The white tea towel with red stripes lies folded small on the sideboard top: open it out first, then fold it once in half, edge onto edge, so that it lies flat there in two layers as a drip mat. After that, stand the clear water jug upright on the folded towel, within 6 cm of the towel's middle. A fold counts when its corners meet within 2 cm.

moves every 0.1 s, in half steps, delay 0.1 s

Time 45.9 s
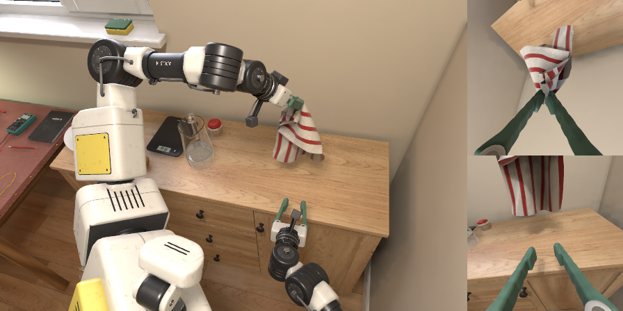C551 R521740388522537590597500476039e557711256 L524663425553574542438500578002e415610412

hold
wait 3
R494480503504502500505 L500510502498500502500
R488456505508504499514 L498520504496500504500
R485432507514504497500 L498534504493502509500
R483412508518504494522 L500542502491502511500
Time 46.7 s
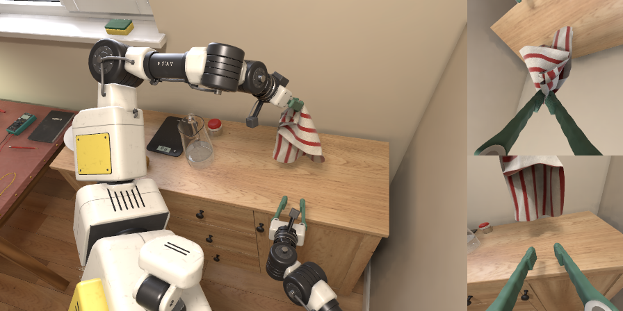C551 R520735389524535591597500475043e557710258 L524665425551576541438500578002e415610412

R479402508518506494500 L502548500491502513500
R475400508520506494512 L500550498491502513500
R475404510520506494500 L500550500489502513500
R477410516518506494507 L500544504489502511500
R485422530514506495500 L500536504493502509500
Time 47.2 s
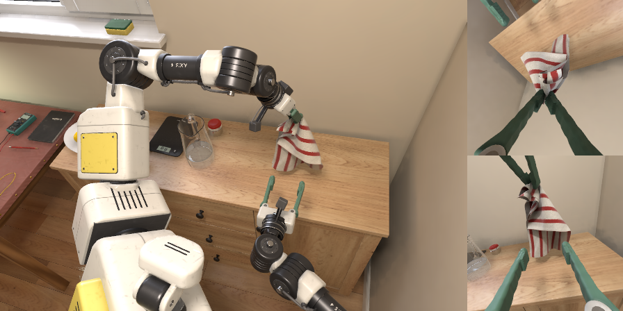C551 R514709391529517594595500470074e557697266 L524678425542584533440500580002e420613414

R498438544512504497500 L500524502495502507500
R512452565 L500512500
R523464580
R527482580
R529492574
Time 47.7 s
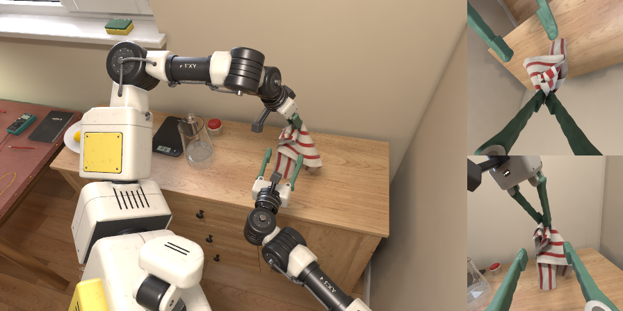C551 R515693406532509594595501467079e550692276 L524684425538588528440500580002e423615415

R526500566 L500500500500500502500
R521502558
R517504551
R512506541e476512520
R506506524e485516511
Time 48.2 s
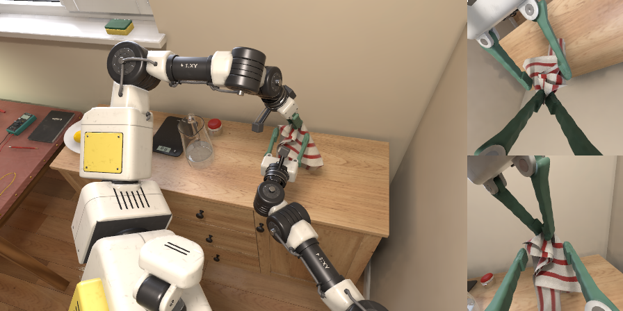C551 R521692424532509594595501467079e543692284 L524684426538588528440500580002e423614414

Re496506502 L500500500
hold
hold
hold
hold
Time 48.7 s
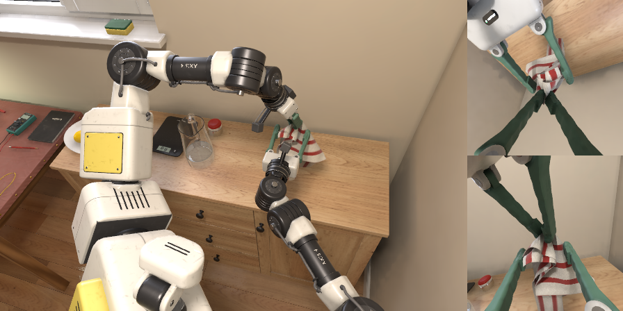C551 R522693427532509594595501468079e541694286 L524684426538588528440500580002e423614414

hold
R500500500500500500490
R500500500500500500460 L500500500500500500490
R500500500500500500490
R500500500500500500490
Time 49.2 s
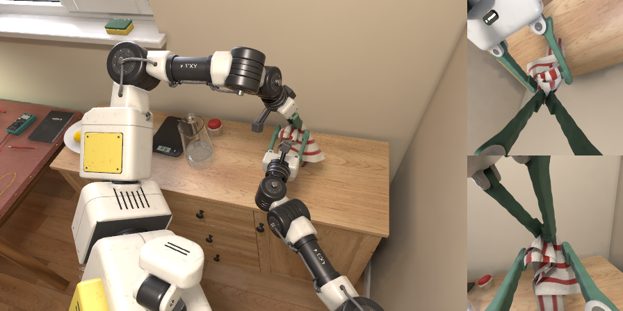C551 R522693427532509594595501468068e541694286 L524684426538588528441500580002e423615414

R500500500500500500490
R500500500500500500490
R500500500500500500490
R500500500500500500490
R500500500500500500490
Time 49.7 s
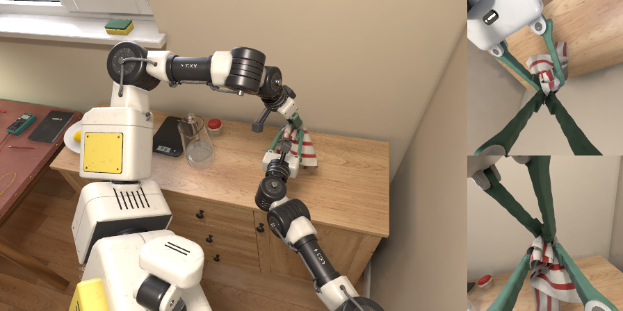C551 R522693427532509594595501468037e541694286 L524684426538588528440500580002e423615414

R500500500500500500490
R500500500500500500490
R500500500500500500490
R500500500500500500491
R500500500500500500494
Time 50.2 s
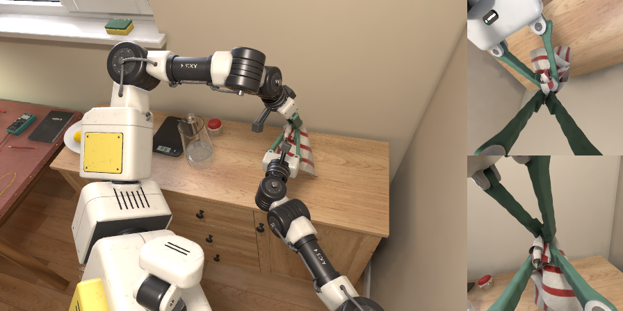C551 R522693427532509594595501468012e541694286 L524684426538588528440500580002e423615414

hold
hold
hold
hold
hold
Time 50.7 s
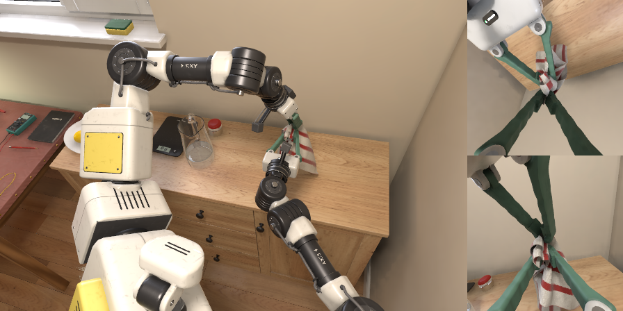C551 R522693427532509594595501468004e541694286 L524684426538588528440500580002e423614414

hold
hold
hold
hold
hold
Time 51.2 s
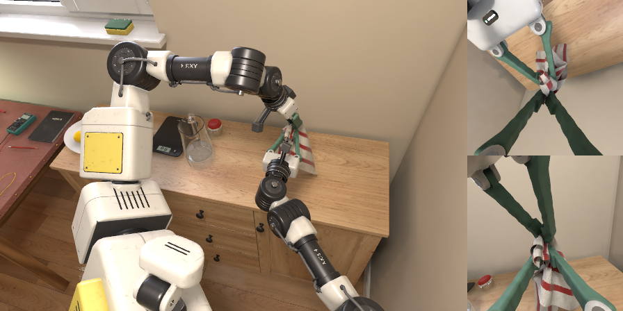C551 R522693427532509594595501468004e541694286 L524684426538588528440500580002e423614414

hold
hold
hold
hold
hold
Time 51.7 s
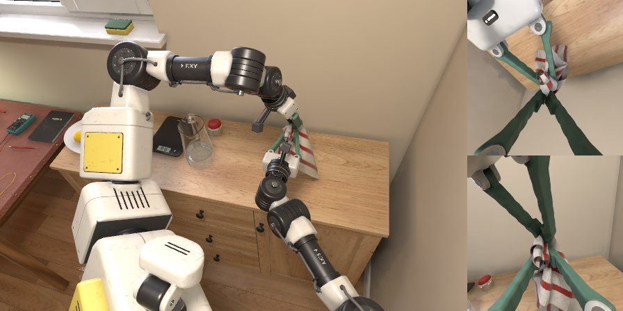C551 R522693427532509594595501468004e541694286 L524684426538588528440500580002e423614414

hold
hold
hold
hold
hold
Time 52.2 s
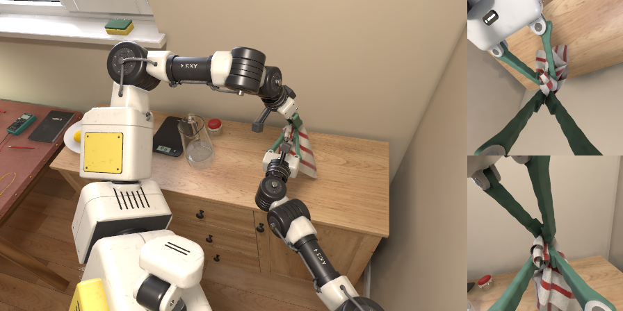C551 R522693427532509594595501468004e541694286 L524684426538588528440500580002e423614414

hold
hold
hold
hold
hold
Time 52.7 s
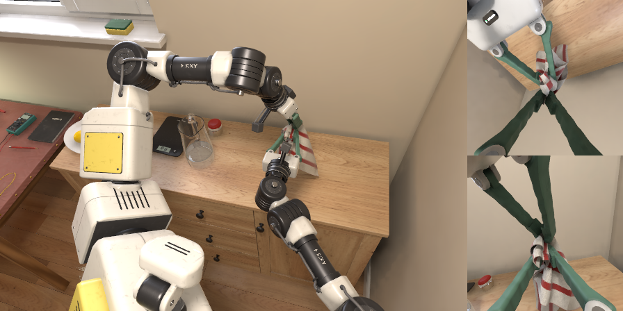C551 R522693427532509594595501468004e541694286 L524684426538588528440500580002e423614414

hold
hold
hold
hold
hold
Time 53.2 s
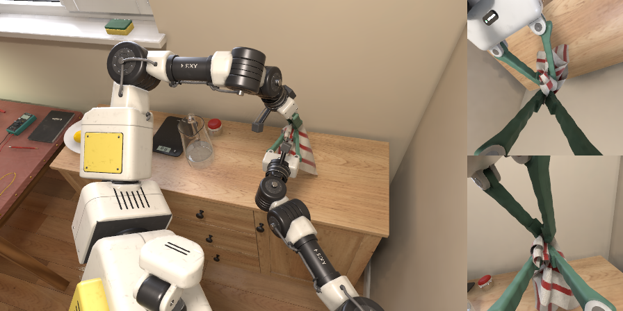C551 R522693427532509594595501468004e541694286 L524684426538588528440500580002e423614414

hold
hold
hold
hold
hold
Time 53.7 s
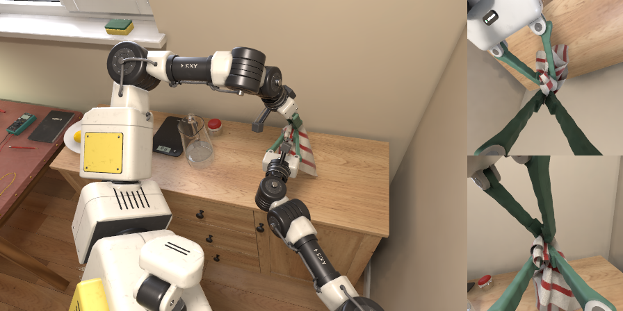C551 R522693427532509594595501468004e541694286 L524684426538588528440500580002e423614414

hold
hold
hold
hold
L500500500500500500515
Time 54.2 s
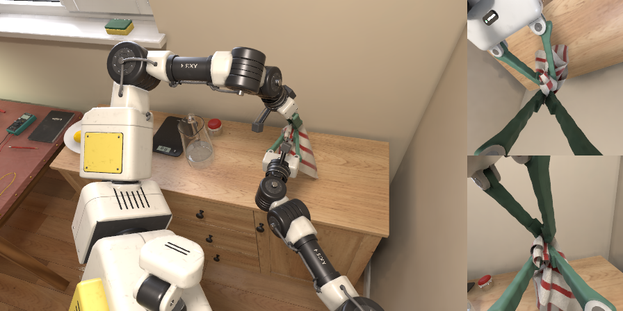C551 R522693427532509594595501468004e541694286 L524684426538588528440500580002e423614414

L500500500500500500510
hold
hold
hold
L498496498
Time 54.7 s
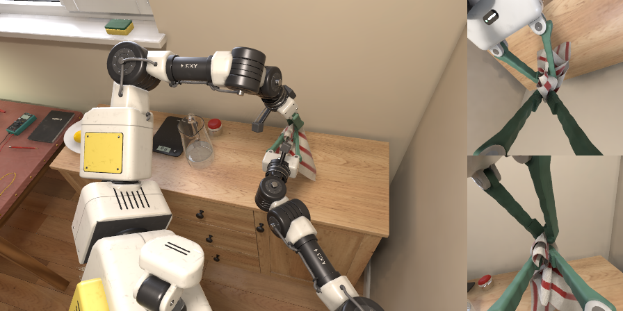C551 R522693427532509594595501468004e541694286 L524684426538588528440500580012e423614414

L494488497
L494486497
hold
hold
L502502502500500500494
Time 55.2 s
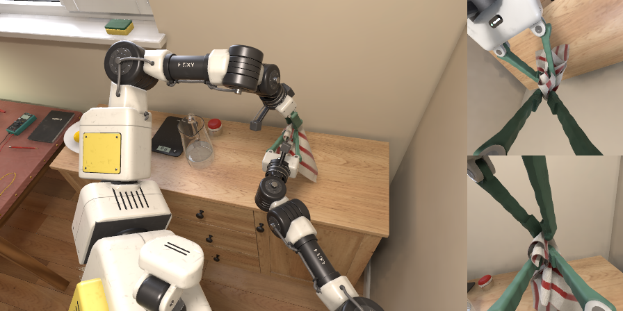C551 R522693427532509594595501468004e541694286 L523682425538588528440500580012e422614414

L500500500500500500494
L500500500500500500494
hold
L500500500500500500495
hold
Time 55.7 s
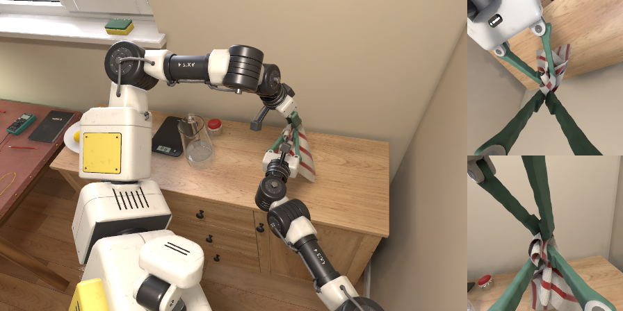C551 R522693427532509594595501468004e541694286 L523682425538588528440500580002e423614414

hold
hold
hold
hold
hold
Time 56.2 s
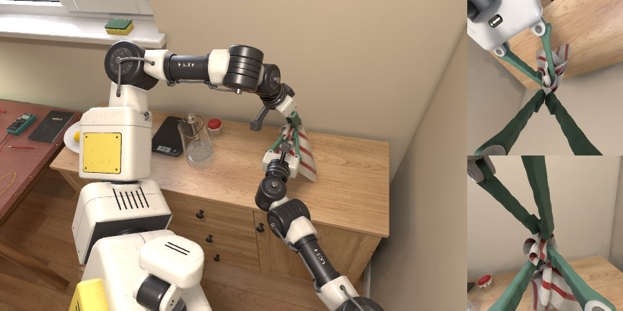C551 R522693427532509594595501468004e541694286 L523682425538588528440500580002e422614414

hold
hold
hold
hold
hold
hold
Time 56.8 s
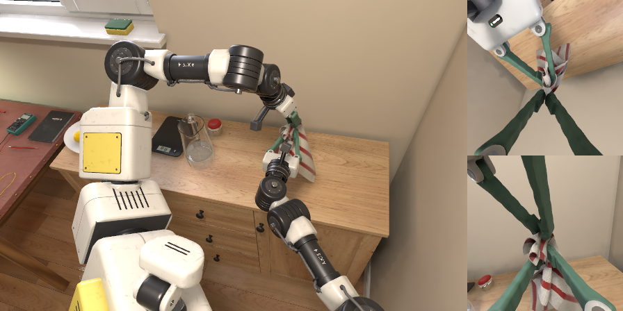C551 R522693427532509594595501468004e541694286 L523682425538588528440500580002e422614414

hold
hold
hold
hold
hold
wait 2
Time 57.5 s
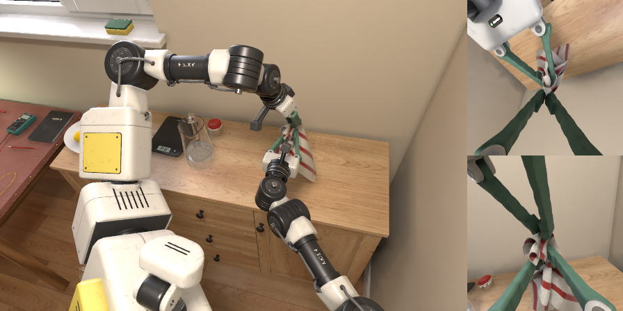C551 R522693427532509594595501468004e541694286 L523682425538588528440500580002e422614414

hold
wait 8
R500500500500500500540
R500500500500500500540
R500500500500500500540
R500500500500500500540
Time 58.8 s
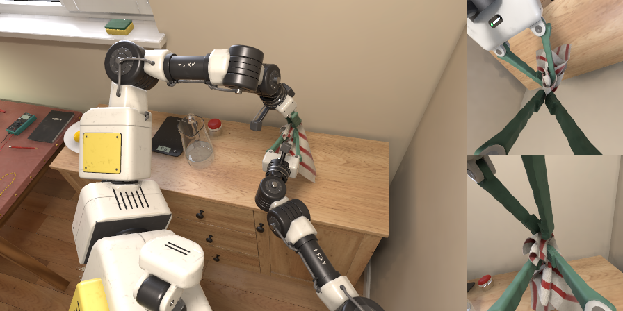C551 R522693427532509594595501468005e541694286 L523682425538588528440500580002e422614414

R500500500500500500540
hold
hold
hold
hold
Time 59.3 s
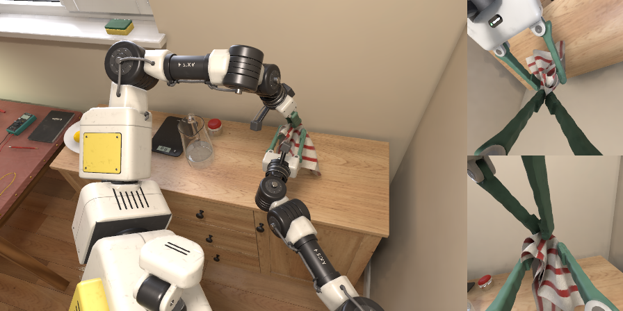C551 R522693427532509594595501468054e541694286 L523682425538588528440500580002e422614414

hold
hold
hold
R500500498
R494498482 L500496500
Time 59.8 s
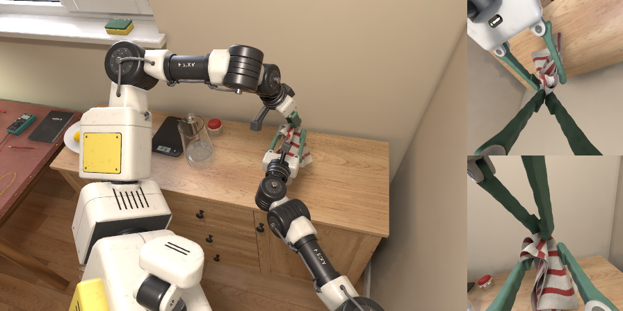C551 R522693427532509594595501468054e541694286 L523682425538588528440500580002e422614414

R487498463 L500490500
R480500440 L500482500
R475504424 L498476498
R473512418 L500472498502500498500
R473524420498498500500 L500466498503500494500
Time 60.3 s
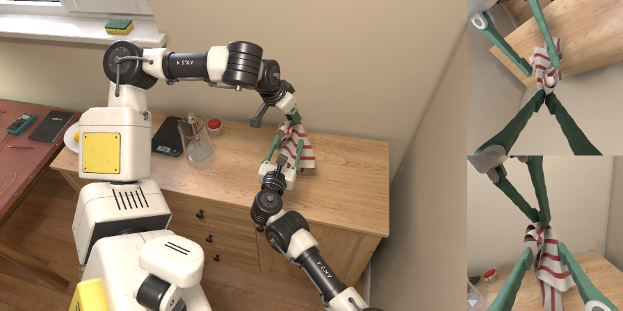C551 R518693414532509594595501468054e547695279 L523678425538588528441500580002e422612413

R476544434496496500500 L500458496507500491500
R481564449496494500500 L497452494511500487500e476494498
R486578457494494501500 L497448494513500485500
R486586461494494501500 L498446496513500483500
R486588461494492503500e511506483 L500446496511500483500
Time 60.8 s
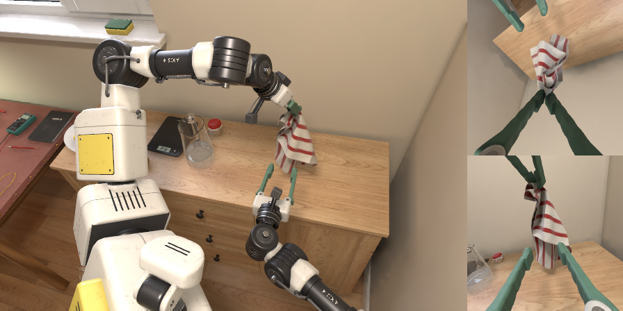C551 R512707397528512595596500472054e554694270 L523667424546582535441499580002e417610411

R488582461494492503500e509512483 L498450496511500483500
R493564468494494501500 L498462498509500487500
R496546478 L500474500507500491500
R497526488498498500500 L500488502504500496500
L500496502502500498500
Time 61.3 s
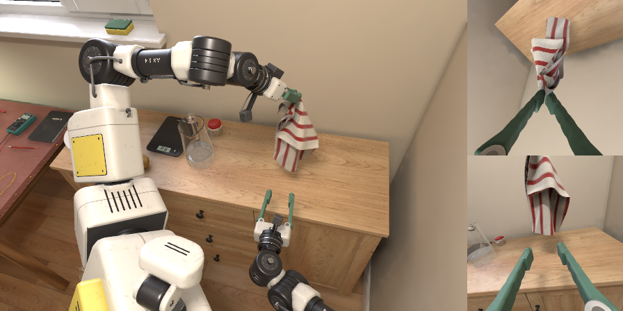C551 R509726388523517596597500477054e556696267 L523655423556571542441500580002e410608410

hold
hold
hold
hold
hold
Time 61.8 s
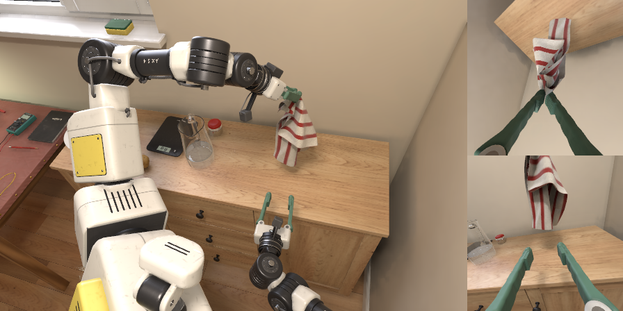C551 R509727387522517596598500478054e557696267 L523654423557570542441500580002e410608410

hold
hold
hold
hold
hold
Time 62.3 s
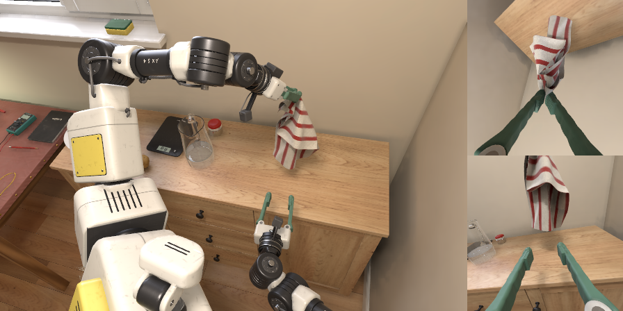C551 R509727387522517596597500478054e557696267 L523654423557570542441500580002e410608410

hold
hold
hold
hold
hold
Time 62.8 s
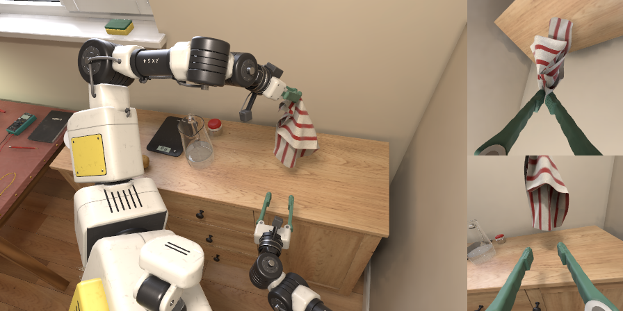C551 R509727387522517596597500478054e557696267 L523654423557570542441500580002e410608410

hold
hold
hold
hold
hold
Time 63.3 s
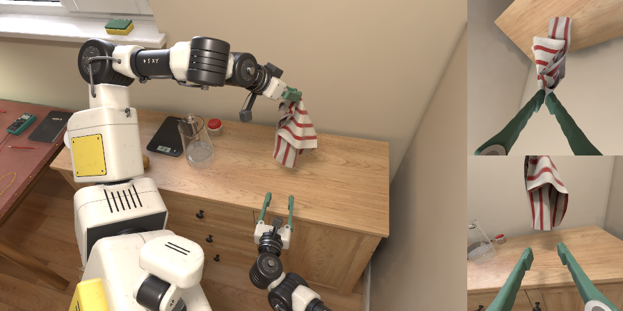C551 R509727387522517596597500478054e557696267 L523654423557570542441500580002e410608410

hold
hold
hold
hold
hold
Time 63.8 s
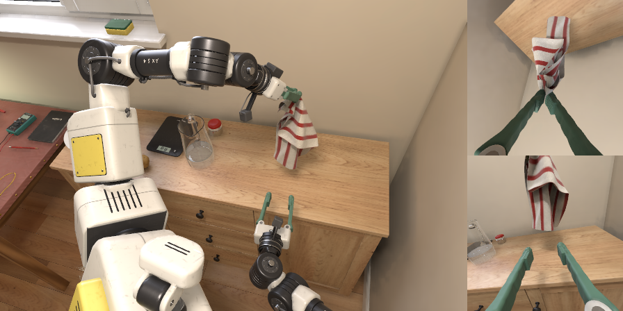C551 R509727387522517596597500478054e557696267 L523654423557570542441500580002e410608410

hold
hold
hold
hold
hold
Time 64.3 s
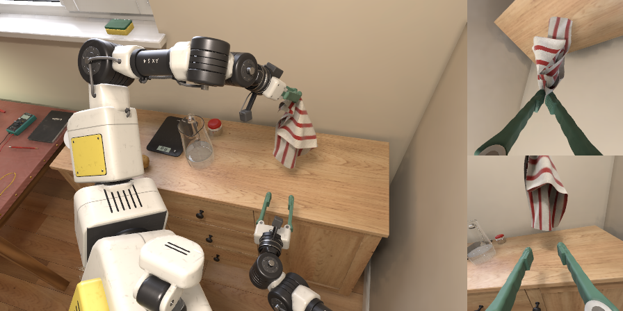C551 R509727387522517596597500478054e557696267 L523654423557570542441500580002e410608410

hold
hold
hold
hold
hold
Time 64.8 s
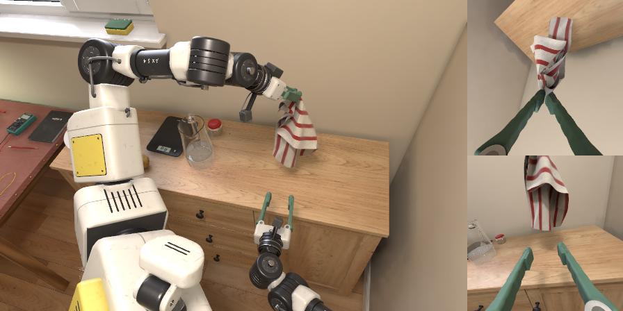C551 R509727387522517596597500478054e557696267 L523654423557570542441500580002e410608410

hold
hold
hold
hold
hold
hold
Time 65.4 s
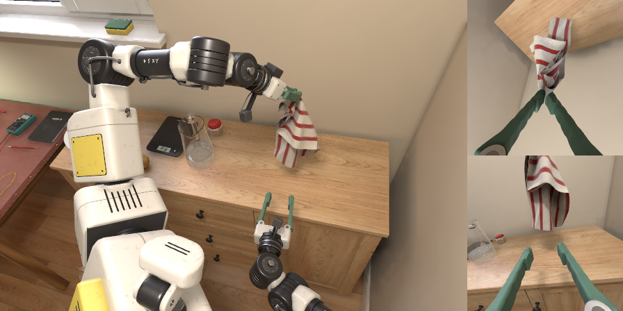C551 R509727387522517596597500478054e557696267 L523654423557570542441500580002e410608410

hold
hold
hold
hold
hold
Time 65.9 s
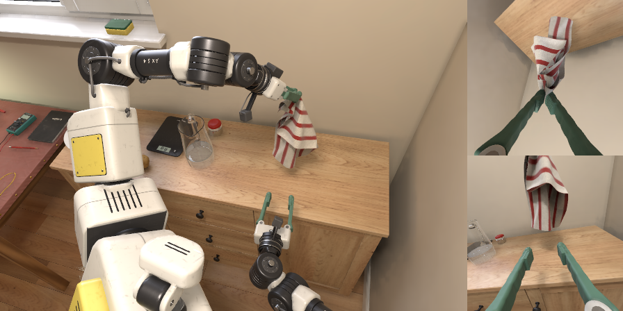C551 R509727387522517596597500478054e557696267 L523654423557570542441500580002e410608410

hold
hold
hold
hold
hold
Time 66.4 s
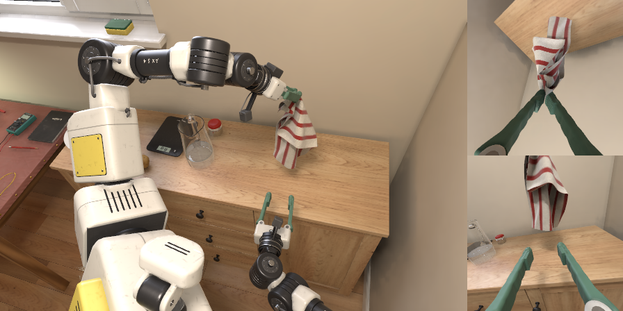C551 R509727387522517596597500478054e557696267 L523654423557570542441500580002e410608410

hold
hold
hold
hold
hold
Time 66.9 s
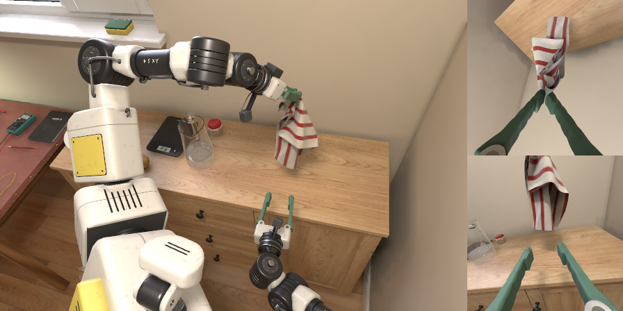C551 R509727387522517596597500478054e557696267 L523654423557570542441500580002e410608410

hold
hold
hold
hold
hold
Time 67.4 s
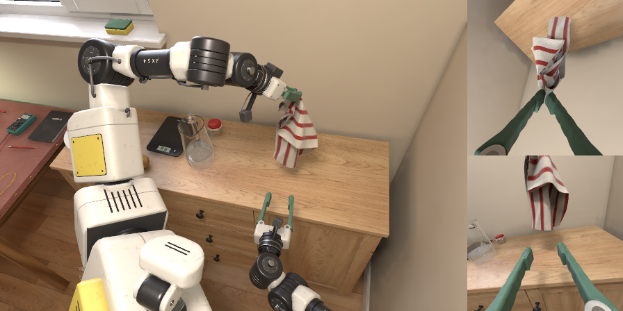C551 R509727387522517596597500478054e557696267 L523654423557570542441500580002e410608410

hold
hold
hold
hold
hold
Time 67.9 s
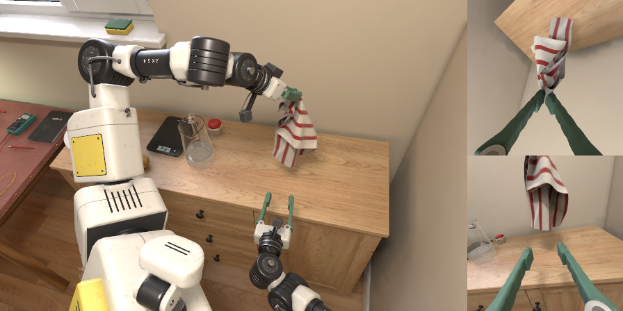C551 R509727387522517596597500478054e557696267 L523654423557570542441500580002e410608410

hold
hold
hold
R500478504502502500504 L500514502496500504500
R501452506504504500512 L500530504495500509500
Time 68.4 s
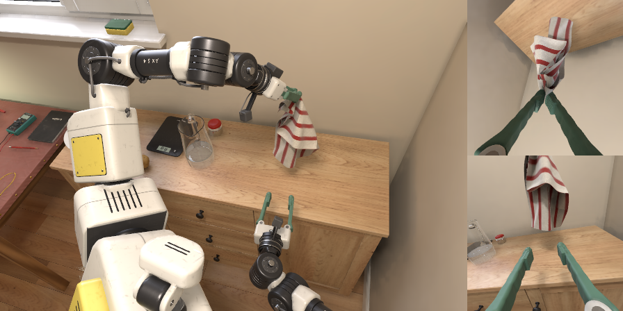C551 R509726387522517596597500477054e557696267 L523655423557571542441500580002e410608410

R499428510506506499500 L503546508491500513500
R499412512508508497521 L505558508487500515500
R501402516508510497500 L505566508487500517500
R506400522508510497525 L503568506487500517500
R511412535508506497500 L505556506489500513500
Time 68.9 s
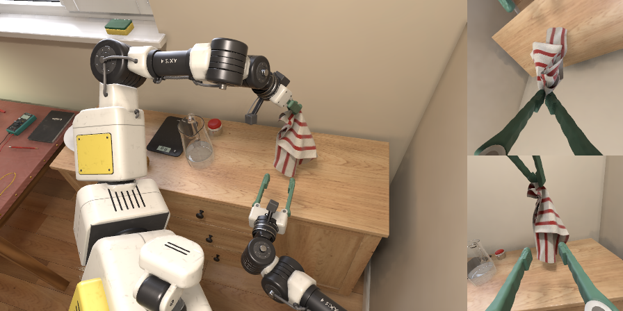C551 R509704391529510595596500471065e556691269 L523669425546582535440500580002e416610412

R515426551506504499500 L504542504493500511500
R522448570 L502524502495500507500
R528466584502502500500 L500508500e505508506
R530482584 L498502500e501506506
R529492576 Le500502502
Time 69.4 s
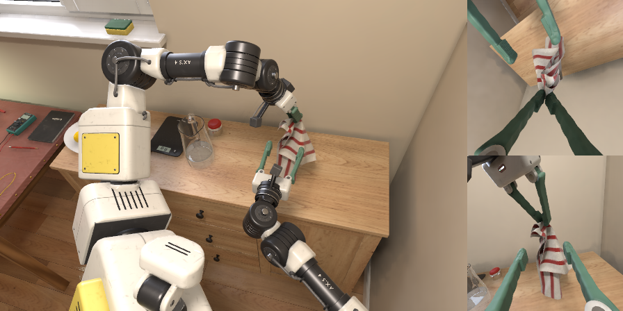C551 R515688409533507594594501467079e549696277 L524677426540586530440500580002e421613413

R526498566
R522502560
R517504553
R516504543
R510502523
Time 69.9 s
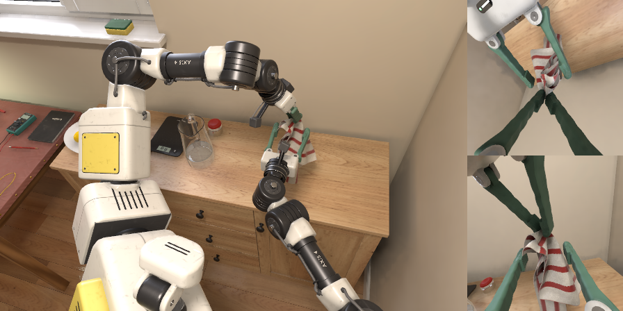C551 R521688426533507594594501467079e541695285 L524678426540586530440500580002e421613414

R503500508
R500500500
hold
hold
hold
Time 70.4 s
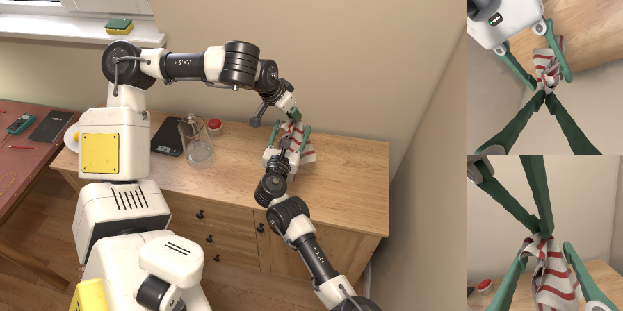C551 R522688428533507594595501467079e539695286 L524677426541586530440500580002e421613414

hold
R500500500500500500460
R500500500500500500460
R500500500500500500460
R500500500500500500460
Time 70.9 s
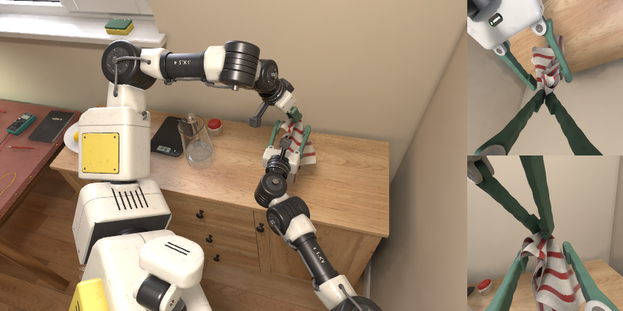C551 R522688428533507594595500467073e540695286 L524678426541586530440500580002e421613414

R500500500500500500460
R500500500500500500460
R500500500500500500490
R500500500500500500490
R500500500500500500493
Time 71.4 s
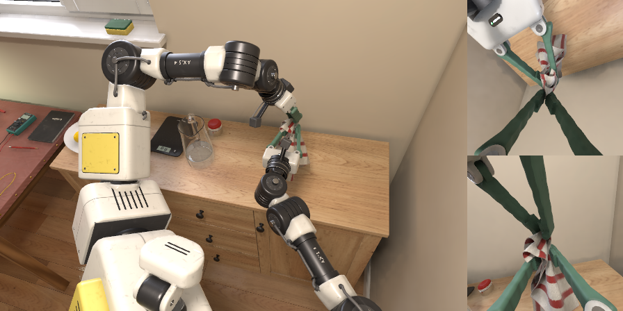C551 R522688428533507594595500467013e540695286 L524678426541586530440500580002e421613414

R500500500500500500493
R500500500500500500495
hold
hold
hold
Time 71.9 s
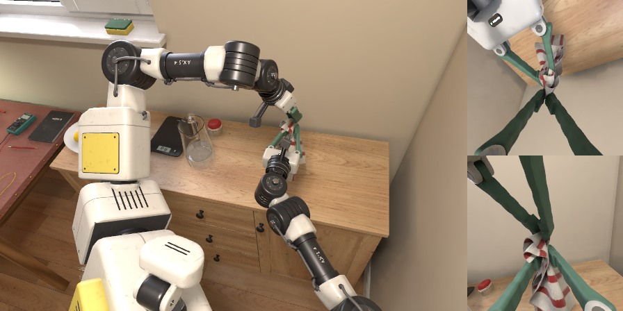C551 R522688428533507594594501467005e540695286 L524678426541586530440500580002e421613414

R498500500500500500490
hold
R500500500
hold
hold
